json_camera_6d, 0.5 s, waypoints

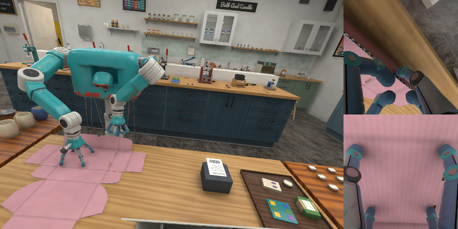R -487 221 797, -9 91 41, -73 -34 60, 126, tips 0 -73 123, 73 0 123, 0 73 123, -73 0 123. L -320 130 906, -8 98 18, -6 -18 98, 6, tips 0 0 123, 19 0 91, 0 -19 91, -19 0 91. Base. Camera 1387, 9 -91 -41
{"right": {"position": [-0.487, 0.221, 0.797], "rotation": [-0.682, 0.239, -0.691, -0.725, -0.343, 0.597], "gripper": 0.126, "thumb": [0.000, -0.073, 0.123], "index": [0.073, 0.000, 0.123], "middle": [0.000, 0.073, 0.123], "ring": [-0.073, 0.000, 0.123]}, "left": {"position": [-0.320, 0.130, 0.906], "rotation": [-0.995, -0.071, -0.074, -0.060, -0.183, 0.981], "gripper": 0.006, "thumb": [0.000, 0.000, 0.123], "index": [0.019, 0.000, 0.091], "middle": [0.000, -0.019, 0.091], "ring": [-0.019, 0.000, 0.091]}, "base": [0.000, 0.000, 0.000]}

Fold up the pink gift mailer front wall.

{"right": {"position": [-0.489, 0.226, 0.801], "rotation": [-0.680, 0.243, -0.692, -0.727, -0.343, 0.595], "gripper": 0.126, "thumb": [0.000, -0.071, 0.123], "index": [0.070, 0.000, 0.124], "middle": [0.000, 0.071, 0.124], "ring": [-0.071, 0.000, 0.123]}, "left": {"position": [-0.319, 0.126, 0.922], "rotation": [-0.995, -0.070, -0.073, -0.059, -0.185, 0.981], "gripper": 0.006, "thumb": [0.000, -0.001, 0.123], "index": [0.019, 0.000, 0.091], "middle": [0.000, -0.020, 0.091], "ring": [-0.019, 0.000, 0.091]}, "base": [0.000, 0.000, 0.000]}
